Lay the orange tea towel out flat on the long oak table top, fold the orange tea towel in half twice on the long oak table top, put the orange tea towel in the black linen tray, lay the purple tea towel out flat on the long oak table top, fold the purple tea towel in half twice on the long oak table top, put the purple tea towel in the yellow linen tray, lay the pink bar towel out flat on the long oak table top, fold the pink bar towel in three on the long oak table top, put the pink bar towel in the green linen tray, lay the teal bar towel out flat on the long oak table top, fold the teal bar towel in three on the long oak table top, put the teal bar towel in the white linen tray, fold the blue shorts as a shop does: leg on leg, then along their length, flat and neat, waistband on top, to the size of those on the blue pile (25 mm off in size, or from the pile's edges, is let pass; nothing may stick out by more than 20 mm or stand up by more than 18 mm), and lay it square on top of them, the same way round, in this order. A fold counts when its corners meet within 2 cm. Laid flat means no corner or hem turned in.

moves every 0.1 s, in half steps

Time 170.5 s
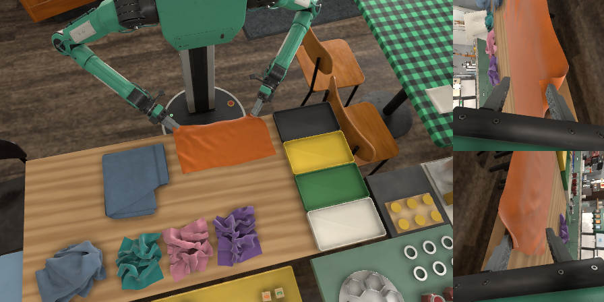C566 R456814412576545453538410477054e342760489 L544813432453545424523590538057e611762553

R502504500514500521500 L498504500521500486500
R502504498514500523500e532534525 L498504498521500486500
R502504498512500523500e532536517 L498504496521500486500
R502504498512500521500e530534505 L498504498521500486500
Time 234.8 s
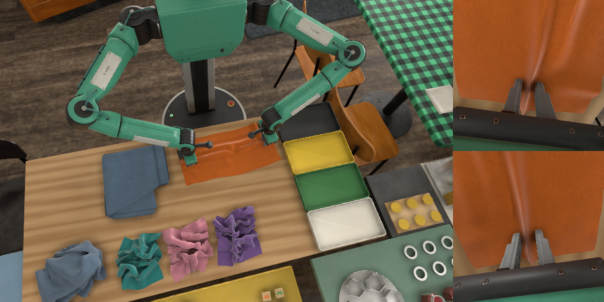C566 R471825376500600500530500405019e389727381 L557825401500600500468500595017e627727445

hold
R498502502500500500497 L498500500500500500497
hold
R498502502500500500497 L500500502498500500497
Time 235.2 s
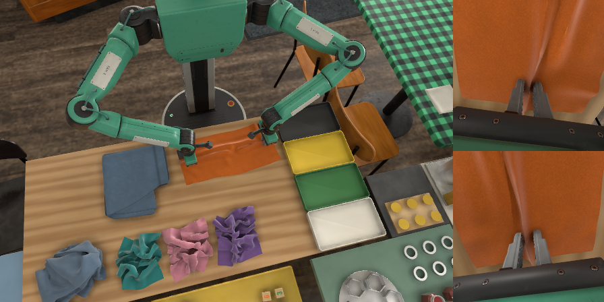C566 R471825376500600500531500405014e389727381 L557825401500600500468500595012e627727445

L500500502
R500502502500500500497 L500500502500500500497
hold
R498502502500500500497 L498500502500500498497
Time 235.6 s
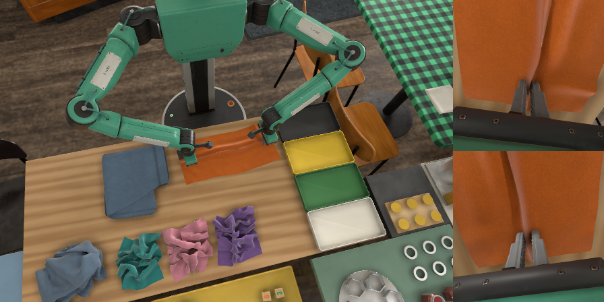C566 R471825376500600500530500405007e389727381 L557825401500600499468500595002e627727446

hold
R498502502500500500497 L500500502500500500500
hold
R500502502
hold
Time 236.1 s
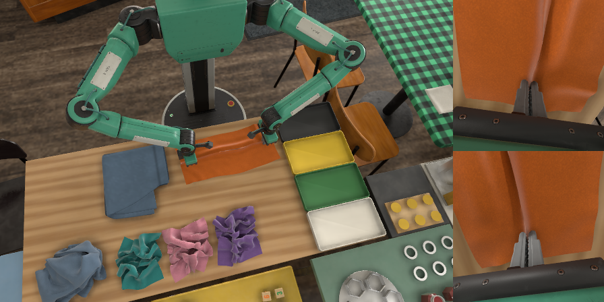C566 R471825376499600500531500405002e389727381 L557825401500600500468500595002e627727445

hold
R500502502500500500497 L500500500500500500497
hold
hold
